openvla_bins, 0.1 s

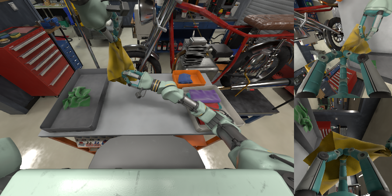R -112 -119 495, -93 -36 11, 29 -86 -42, 1, tips 0 -7 146, 7 4 145, -9 5 146. L -124 -232 365, 15 0 99, 32 95 -5, 3, tips 0 9 147, 6 -7 146, -10 -5 147. Base. Head 0 52. Camera 1486, 0 -61 -79

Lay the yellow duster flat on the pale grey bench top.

134 124 124 130 136 124 0 128 128 128 128 128 128 128 128 128 127 128 128 131 132 128 0 128 128 128 128 128 128 128 128 128 128 128 128 128 128
